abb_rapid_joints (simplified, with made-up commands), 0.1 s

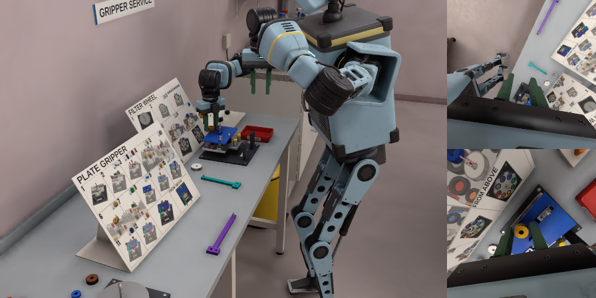R joints 76 28 -71 95 67 -97 126, 472 -129 104, 0 0 -100, -90 -43 0, 35. L joints 111 56 -65 119 -69 115 -35, 350 270 392, 0 1 -100, 97 -24 0, 32. Torso joints 496. Base. Camera 616 1539 828, -10 -89 -44, -99 12 -1
T_ROB_R: MoveAbsJ [75.7,28.3,-71.1,95.1,66.6,-96.8,125.6], v10, fine, tool0;
T_ROB_R: g_MoveTo 34.7;
T_ROB_L: MoveAbsJ [111.1,56.4,-64.9,119.3,-68.7,115.3,-35.3], v10, fine, tool0;
T_ROB_L: g_MoveTo 32.3;
Set_torso [496.1];
Set_base [0.0,0.0,0.0];

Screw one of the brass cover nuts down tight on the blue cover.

T_ROB_R: MoveAbsJ [77.5,28.8,-73.7,95.0,68.2,-94.9,97.7], v150, fine, tool0;
Set_base [-0.1,0.1,0.0];
